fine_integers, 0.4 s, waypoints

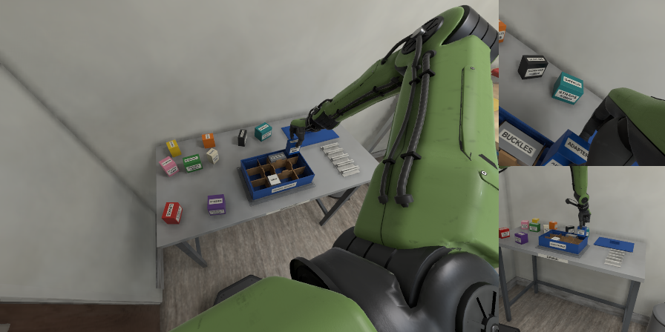R 538 -443 144, -1 1 -100, 99 -12 -1, 18, tips 15 24 124, 15 69 126, 7 44 67, -10 42 59. Base. Head -25 52. Camera 118 -32 683, 56 -26 -79, -42 -91 0
53847,-44253,14441,-23372,-20794,83,1750,1541,2385,12420,1462,6907,12564,653,4363,6689,-983,4221,5896,0,0,0,-4376,9089

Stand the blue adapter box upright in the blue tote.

53881,-44251,13821,-23297,-20796,88,274,1603,3070,12279,1538,6224,12436,647,4364,6736,-979,4127,5978,4,0,-3,-4372,9091
